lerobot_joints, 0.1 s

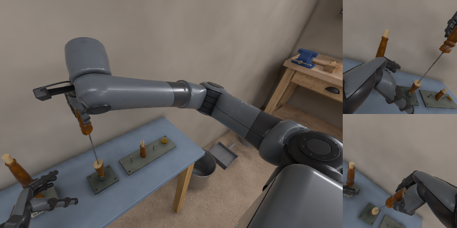R joints 77 33 -52 105 49 -104 76, 585 26 342, 0 0 -100, 100 -5 0, 22, tips 16 25 124, 25 64 126, 6 63 124, -14 43 56. L joints 9 74 -34 109 -61 12 -166, 533 151 161, 11 -86 -51, -99 -13 0, 96, tips 17 13 122, 29 -106 123, 6 -107 125, -18 -107 121. Torso joints 580. Base. Camera 156 132 676, 51 -59 -63, -70 -71 9
{"right_j1.pos": 76.6, "right_j2.pos": 32.7, "right_j3.pos": -51.5, "right_j4.pos": 105.0, "right_j5.pos": 48.8, "right_j6.pos": -103.8, "right_j7.pos": 76.1, "right_grip.pos": 23, "right_thumb_x.pos": 16.4, "right_thumb_y.pos": 25.0, "right_thumb_z.pos": 123.7, "right_index_x.pos": 25.1, "right_index_y.pos": 64.3, "right_index_z.pos": 125.6, "right_middle_x.pos": 5.6, "right_middle_y.pos": 62.9, "right_middle_z.pos": 124.3, "right_ring_x.pos": -13.6, "right_ring_y.pos": 43.0, "right_ring_z.pos": 55.9, "left_j1.pos": 8.8, "left_j2.pos": 73.6, "left_j3.pos": -33.8, "left_j4.pos": 109.0, "left_j5.pos": -61.5, "left_j6.pos": 11.7, "left_j7.pos": -165.7, "left_grip.pos": 100, "left_thumb_x.pos": 16.9, "left_thumb_y.pos": 12.7, "left_thumb_z.pos": 122.0, "left_index_x.pos": 29.1, "left_index_y.pos": -106.0, "left_index_z.pos": 123.5, "left_middle_x.pos": 5.6, "left_middle_y.pos": -106.9, "left_middle_z.pos": 124.6, "left_ring_x.pos": -18.0, "left_ring_y.pos": -107.0, "left_ring_z.pos": 121.0, "t1.pos": 579.8, "forward.pos": 0.0, "left.pos": 0.0, "turn_left.pos": 0.0}

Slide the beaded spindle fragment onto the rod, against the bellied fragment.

{"right_j1.pos": 76.0, "right_j2.pos": 32.8, "right_j3.pos": -51.8, "right_j4.pos": 105.4, "right_j5.pos": 48.4, "right_j6.pos": -103.7, "right_j7.pos": 76.4, "right_grip.pos": 7, "right_thumb_x.pos": 18.5, "right_thumb_y.pos": 39.6, "right_thumb_z.pos": 120.5, "right_index_x.pos": 24.1, "right_index_y.pos": 52.9, "right_index_z.pos": 122.0, "right_middle_x.pos": 5.6, "right_middle_y.pos": 58.3, "right_middle_z.pos": 122.3, "right_ring_x.pos": -13.5, "right_ring_y.pos": 43.1, "right_ring_z.pos": 55.8, "left_j1.pos": 8.8, "left_j2.pos": 73.6, "left_j3.pos": -33.8, "left_j4.pos": 109.0, "left_j5.pos": -61.5, "left_j6.pos": 11.7, "left_j7.pos": -165.8, "left_grip.pos": 100, "left_thumb_x.pos": 16.8, "left_thumb_y.pos": 12.6, "left_thumb_z.pos": 122.0, "left_index_x.pos": 29.1, "left_index_y.pos": -106.0, "left_index_z.pos": 123.5, "left_middle_x.pos": 5.6, "left_middle_y.pos": -106.9, "left_middle_z.pos": 124.6, "left_ring_x.pos": -18.0, "left_ring_y.pos": -107.0, "left_ring_z.pos": 121.0, "t1.pos": 579.8, "forward.pos": 0.0, "left.pos": 0.0, "turn_left.pos": 0.0}
